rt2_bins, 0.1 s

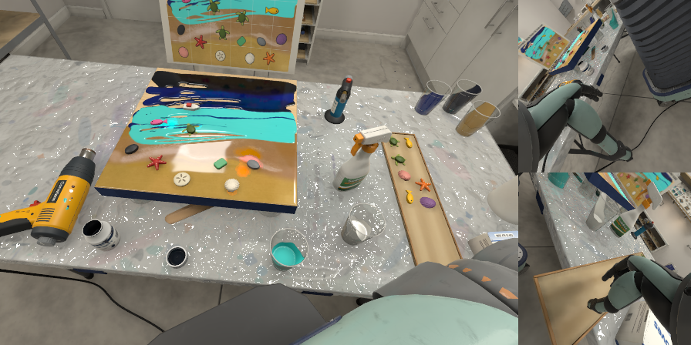R -8 -484 59, 0 0 -100, 100 -1 0, 26, tips 13 13 105, 13 66 105, 5 37 62. L 269 518 101, -7 -3 -100, -41 91 0, 81, tips 13 16 100, 18 -95 101, 3 -95 102. Base. Head -25 50. Camera 115 -31 610, 49 -27 -83, -42 -91 5

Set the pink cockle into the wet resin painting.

0 140 122 131 128 128 120 173 128 128 128 128 128 128 128 128 128 128 128 128 128 128 128 0 128 128 128 128 128 128 128 128 128 128 128 128 128 128
